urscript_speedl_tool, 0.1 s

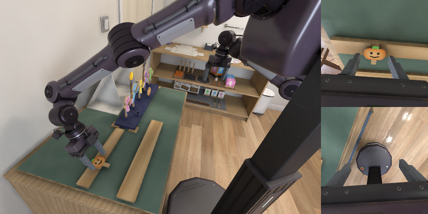R 337 344 826, 0 100 0, 94 0 33, 110. L -185 543 395, 45 89 -11, 24 0 97, 64. Base. Camera 1383, 6 57 82, 99 -11 0

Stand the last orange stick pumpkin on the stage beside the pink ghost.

speedl(in_tool([0.000, 0.000, 0.000, 0.00, 0.00, 0.00]), a=5) # right
rq_move(0) # right
speedl(in_tool([0.002, -0.004, 0.030, 0.05, 0.04, -0.13]), a=5) # left
rq_move(107) # left
set_base([0.000, 0.000, 0.00])
